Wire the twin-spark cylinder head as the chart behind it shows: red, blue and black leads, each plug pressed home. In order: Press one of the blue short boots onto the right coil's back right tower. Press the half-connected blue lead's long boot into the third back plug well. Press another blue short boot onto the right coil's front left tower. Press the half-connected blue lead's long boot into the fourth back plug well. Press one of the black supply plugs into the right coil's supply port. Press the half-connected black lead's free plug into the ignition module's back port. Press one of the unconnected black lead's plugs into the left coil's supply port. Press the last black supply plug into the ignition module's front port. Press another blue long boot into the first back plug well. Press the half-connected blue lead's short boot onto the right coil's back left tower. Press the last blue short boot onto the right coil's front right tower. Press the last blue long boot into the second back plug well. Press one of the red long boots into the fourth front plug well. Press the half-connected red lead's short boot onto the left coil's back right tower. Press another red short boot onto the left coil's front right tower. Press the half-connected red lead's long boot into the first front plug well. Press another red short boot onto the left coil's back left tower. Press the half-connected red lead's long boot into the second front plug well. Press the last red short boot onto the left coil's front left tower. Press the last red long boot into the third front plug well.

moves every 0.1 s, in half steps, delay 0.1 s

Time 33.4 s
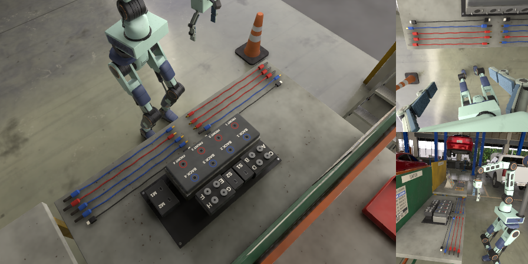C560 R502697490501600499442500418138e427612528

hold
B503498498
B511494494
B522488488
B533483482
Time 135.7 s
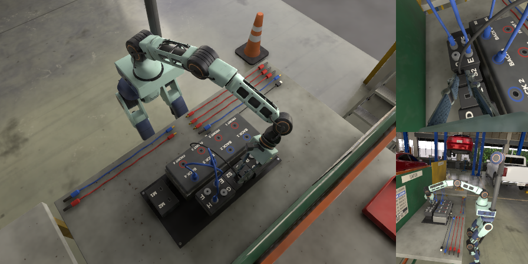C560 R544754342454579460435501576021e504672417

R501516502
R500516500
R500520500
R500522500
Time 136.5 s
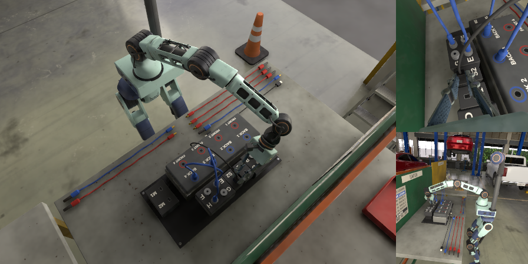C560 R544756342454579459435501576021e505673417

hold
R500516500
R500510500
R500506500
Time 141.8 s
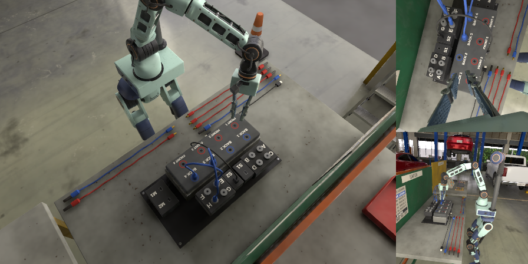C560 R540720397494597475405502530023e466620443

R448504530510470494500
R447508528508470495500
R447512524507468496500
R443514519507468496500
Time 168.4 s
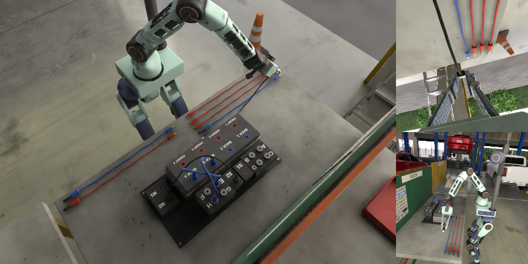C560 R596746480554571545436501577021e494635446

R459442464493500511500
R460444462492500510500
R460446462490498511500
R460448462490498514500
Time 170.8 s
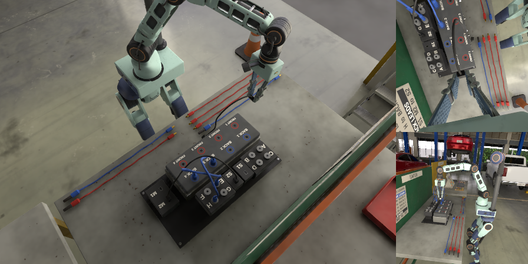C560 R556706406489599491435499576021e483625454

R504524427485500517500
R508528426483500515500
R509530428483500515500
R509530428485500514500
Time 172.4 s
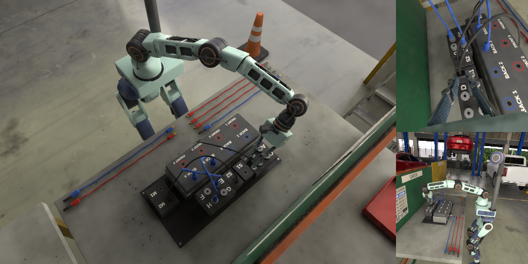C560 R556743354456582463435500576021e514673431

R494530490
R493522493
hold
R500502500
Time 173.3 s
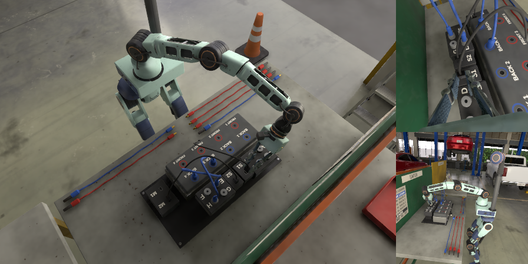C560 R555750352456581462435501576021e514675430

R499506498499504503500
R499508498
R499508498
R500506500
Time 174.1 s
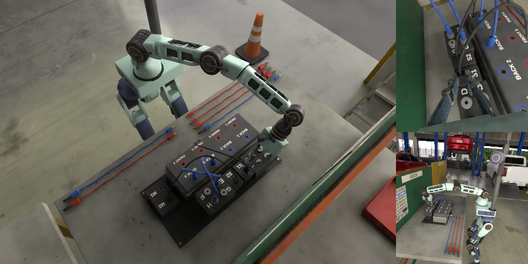C560 R555753351454580462437500577021e515680428

R498514501
R497514499
R497516499
R497518499
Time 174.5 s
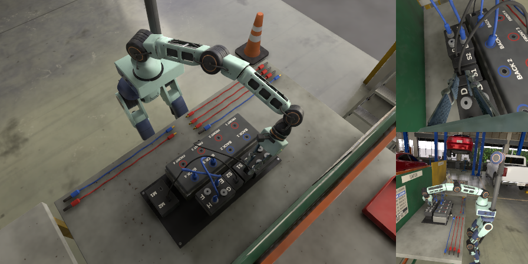C560 R555754351454580462436500577021e515680429

R497522499
R497524499
R497528499
R497530499
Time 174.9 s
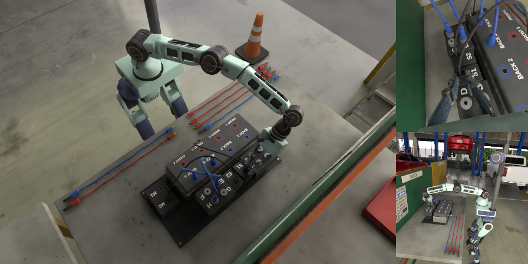C560 R555755351454580461436501577021e516681429

R497526499
hold
hold
R499504498503500501500
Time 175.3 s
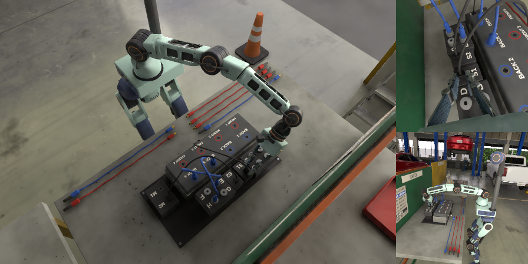C560 R555756351454580461436501577021e516681429

hold
hold
hold
hold
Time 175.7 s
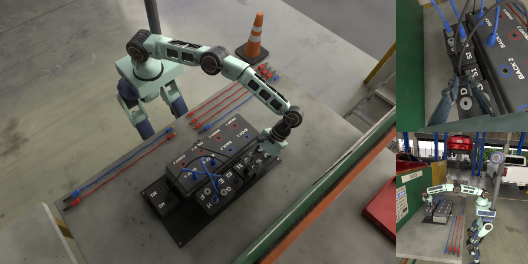C560 R555756351454580462436500577021e516681429

hold
R497500499
R497496499
R499494498
R500492500501502502500
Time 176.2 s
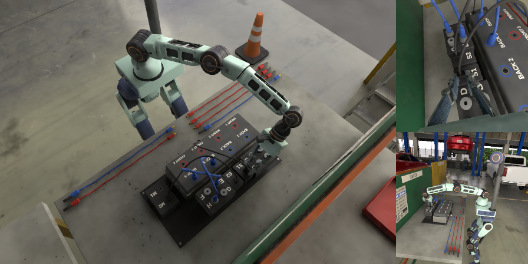C560 R555756351454580462436500577021e515680429

hold
hold
hold
hold
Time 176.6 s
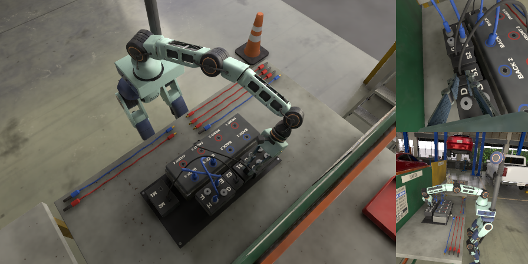C560 R555756351454581463437499578021e515682428

hold
R500494500498500501515
R500496500498500501511
hold
hold
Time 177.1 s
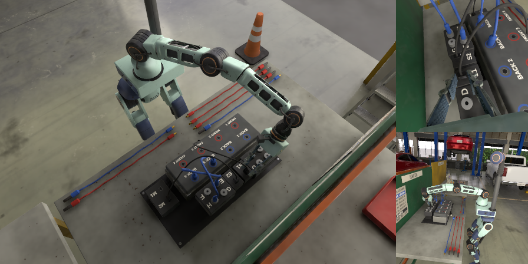C560 R555754351454580463437500578032e515682428

R504496507
R508484509
R514474515
R518470517
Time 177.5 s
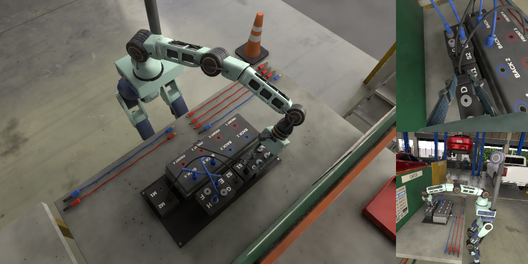C560 R556753352453580463437500578032e515682428

R522464520
R523464518
R522466520
R512476516
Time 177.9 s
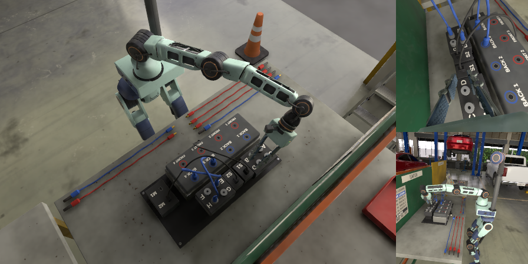C560 R561744357454580462437500578032e516687428

R504488510500500500500
hold
hold
hold
hold
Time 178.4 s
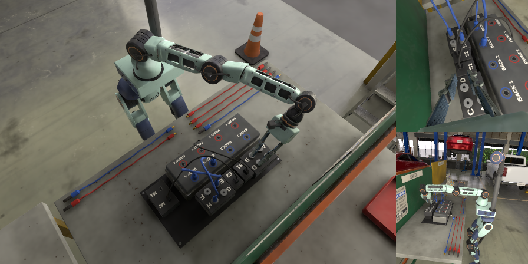C560 R562742358454580462437500577032e516691427

R499494506502498499492e501446521
R497486514503498498500
R495474529506496494500
R493468538506492491500
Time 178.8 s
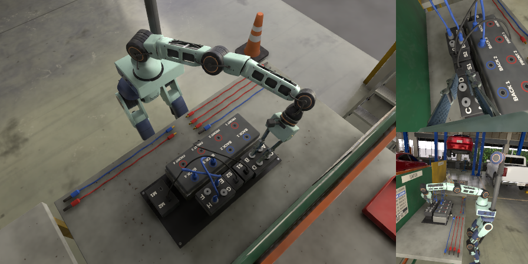C560 R561740360455581463436499577024e516682430

R487458551509488487500
R481454564512484485500
R474454568515480486500
R470458568516476488500
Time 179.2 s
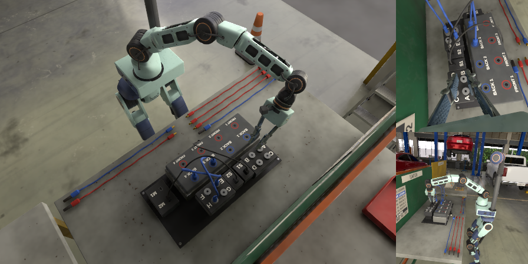C560 R559733370465587465430500571024e510654442

R466466566516476488500
R465474564515474490500
R464480560514474492500
R461484555514472492500
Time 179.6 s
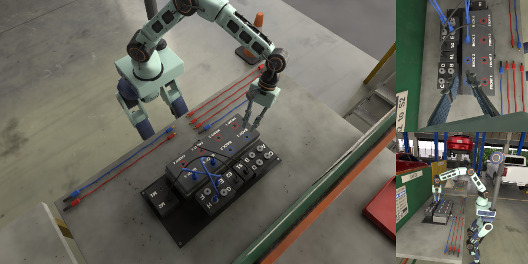C560 R552724387482593469416501554024e493633451

R460488549514472492500
R459492547512472493500
R460496546512470493500
R458498543510470494500
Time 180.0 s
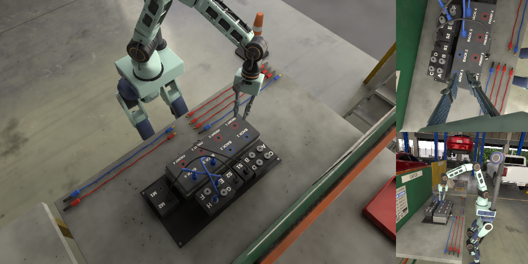C560 R543721399495597475406504534024e476621455

R457502536510470494500
R455506533507470493500
R452508530507470493500
R450508526506470491500
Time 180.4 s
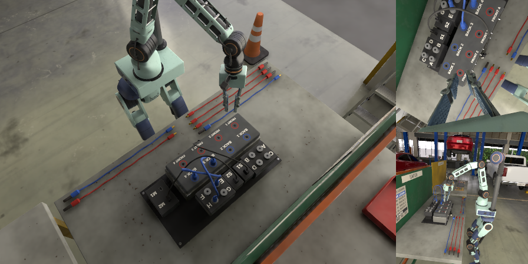C560 R533722408506598480401508511024e461615459

R450512522505470492500
R451516519504470491500
R450518515503470489500
R448520511501470490500
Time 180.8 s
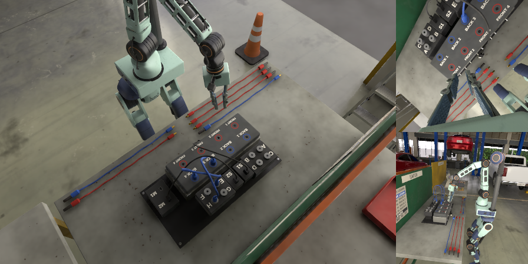C560 R522725412517597486402516489024e448612463

R450524507500470488500
R453526504499472487500
R450528498499472487500
R449530494498470485500
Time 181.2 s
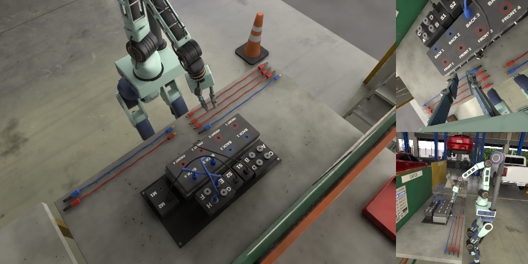C560 R510730414529595490409525468024e438611467

R454534491498470485500
R453538489497472483500
R455540488495472484500
R457540484494474483500
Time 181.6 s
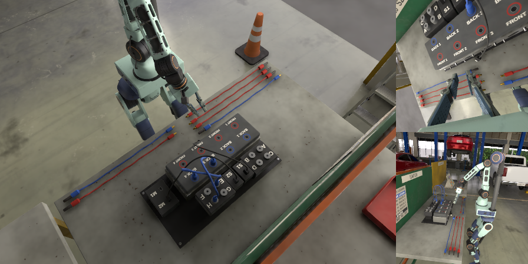C560 R499738412543590496421535449024e436611466

R461540479494474483500
R462542477493474481500
R466542476493474481500
R468544475492474479500
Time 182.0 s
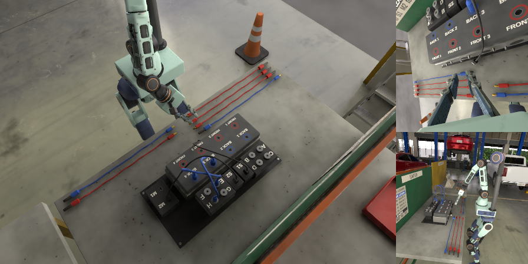C560 R490747408555583501438542434024e447613455

R471548473492476479500
R473550472493476478500
R479552473493476478500
R481556474492478476500
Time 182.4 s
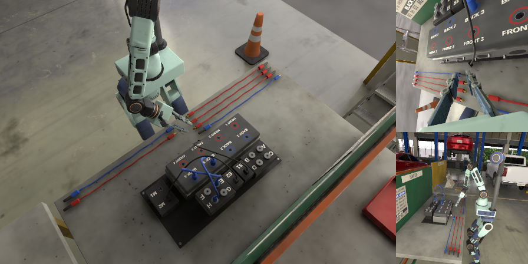C560 R485756403566575507456547423024e460623429

R490556476492480479500e504586394
R500556481493482481500e502582412
R510552486492488484500e497572431
R515546490492492486500
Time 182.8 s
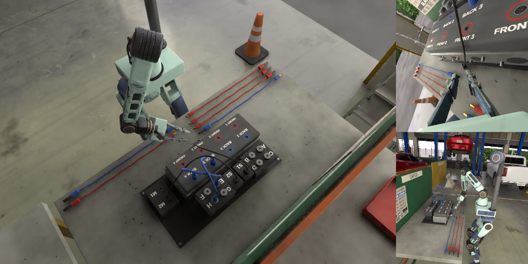C560 R483770397577562516479548415024e461642405

R517534497495496492500
R514522503497498495500
R510512505496500498500
hold
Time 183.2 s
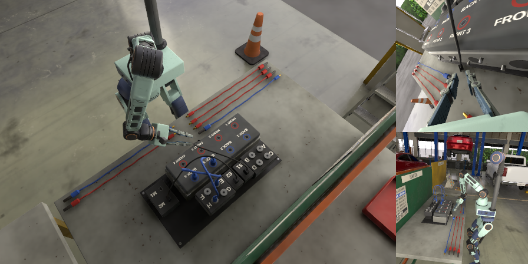C560 R486777396580558516485546412024e460652397

hold
hold
R502502499
R506506501500498500500
R508508502499496498500
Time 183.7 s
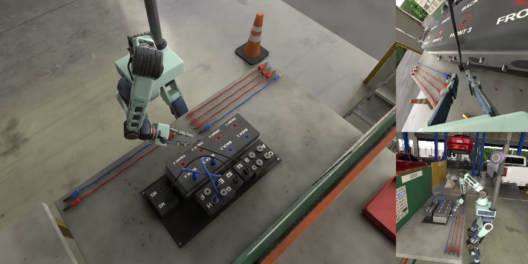C560 R487777396580558515484545412024e460652397

R509506504
R509506504497498499500
R509506504497498499500
R511508503499498498500
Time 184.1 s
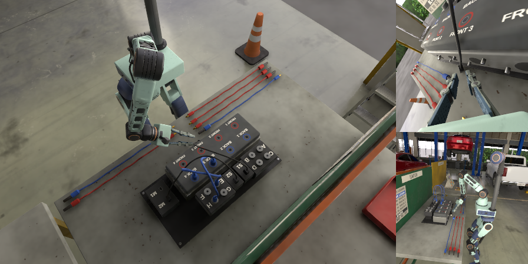C560 R488779397580557516486544411024e461654396

R510506501499498498500
R510506501497498499500
R508506502
R508506502500498500500
